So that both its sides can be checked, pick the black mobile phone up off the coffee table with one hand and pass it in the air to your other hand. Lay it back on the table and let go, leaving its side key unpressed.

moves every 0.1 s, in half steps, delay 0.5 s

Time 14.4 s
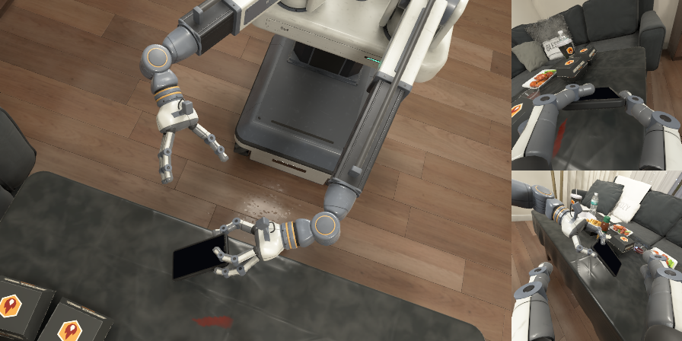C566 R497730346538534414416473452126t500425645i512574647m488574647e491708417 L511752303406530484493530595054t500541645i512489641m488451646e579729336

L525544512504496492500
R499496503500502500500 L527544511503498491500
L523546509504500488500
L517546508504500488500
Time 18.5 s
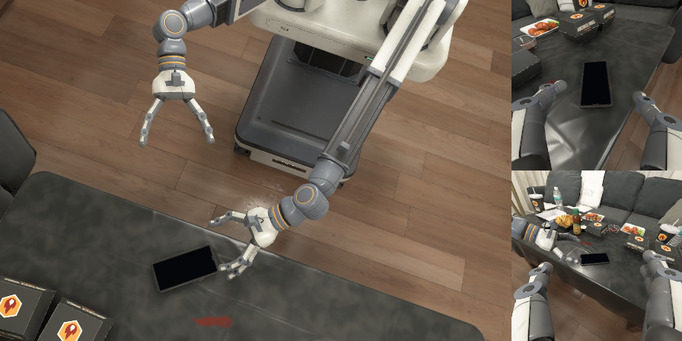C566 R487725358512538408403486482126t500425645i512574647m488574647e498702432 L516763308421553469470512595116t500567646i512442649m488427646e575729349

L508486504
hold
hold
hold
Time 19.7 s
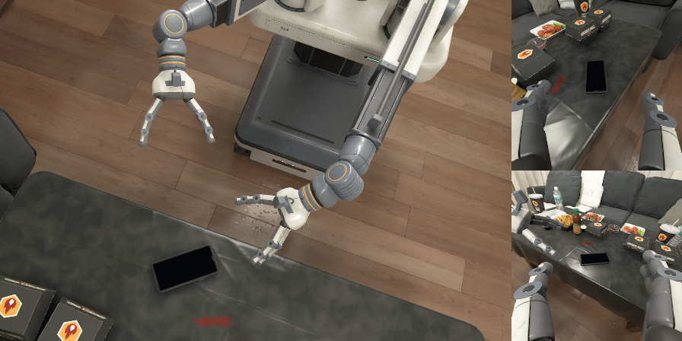C566 R487725358512538408403486482126t500425645i512574647m488574647e498702432 L530748314424558470471511595126t500575646i512426646m488426646e588712355

hold
hold
hold
hold
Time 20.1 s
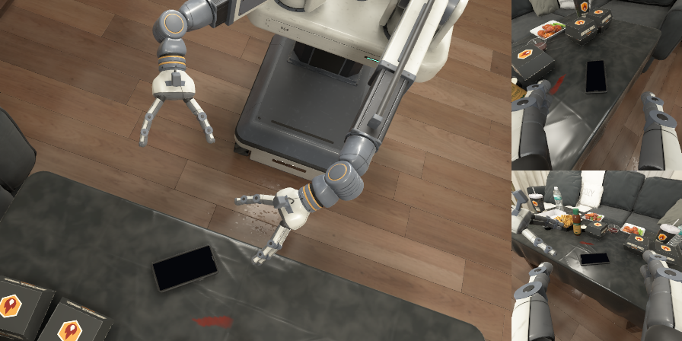C566 R487725358512538408403486482126t500425645i512574647m488574647e498702432 L530748314424558470471511595126t500575646i512426646m488426646e588712355

done
